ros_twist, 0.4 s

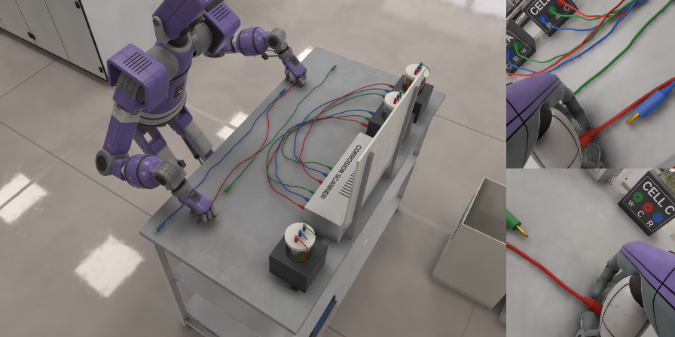R 390 -323 -5, 2 -8 -100, 98 18 0, 9, tips 18 29 106, 18 64 107, 6 43 74, -10 40 66. L 300 426 -5, 1 8 -100, -100 9 -1, 10, tips 18 -29 106, 18 -64 107, 7 -43 74, -10 -40 66. Base. Camera 1065 -921 1331, -38 50 -78, 82 57 -3

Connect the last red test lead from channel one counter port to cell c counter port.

right_twist: {linear: {x: 0.001, y: -0.001, z: 0.000}, angular: {x: 0.00, y: 0.00, z: 0.00}}
right_gripper: {position: 0.002}
right_thumb: {thumb_x: 0.000, thumb_y: 0.013, thumb_z: 0.000}
right_index: {index_x: 0.001, index_y: -0.011, index_z: 0.001}
right_middle: {middle_x: 0.000, middle_y: 0.000, middle_z: 0.000}
right_ring: {ring_x: 0.000, ring_y: 0.000, ring_z: 0.000}
left_twist: {linear: {x: 0.000, y: -0.001, z: -0.002}, angular: {x: 0.00, y: 0.00, z: 0.00}}
left_gripper: {position: 0.003}
left_thumb: {thumb_x: 0.000, thumb_y: -0.013, thumb_z: 0.000}
left_index: {index_x: 0.001, index_y: 0.012, index_z: 0.000}
left_middle: {middle_x: 0.000, middle_y: 0.000, middle_z: 0.000}
left_ring: {ring_x: 0.000, ring_y: 0.000, ring_z: 0.000}
cmd_vel: {linear: {x: 0.000, y: 0.000}, angular: {z: 0.000}}
